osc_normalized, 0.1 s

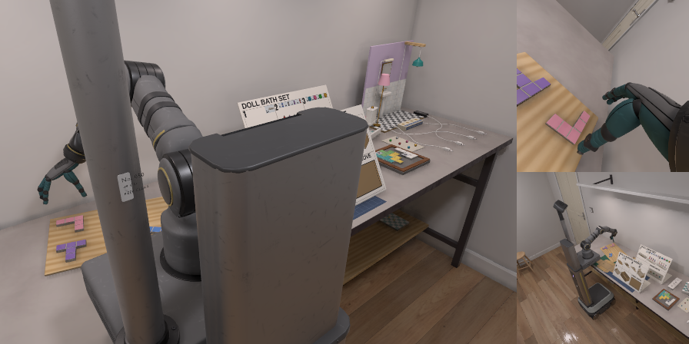R 582 129 95, -1 0 -100, 29 96 -1, 81, tips 13 -9 104, 17 87 105, 3 88 105. Base. Camera -432 261 636, 69 -56 -46, -62 -78 1

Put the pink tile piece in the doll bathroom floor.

[0.002, 0.000, -0.069, 0.000, 0.000, 0.000, -1.00, 0.000, 0.000, 0.000, 0.000, 0.000, 0.000, 0.000, 0.000, 0.000, 0.000, 0.000, 0.000]
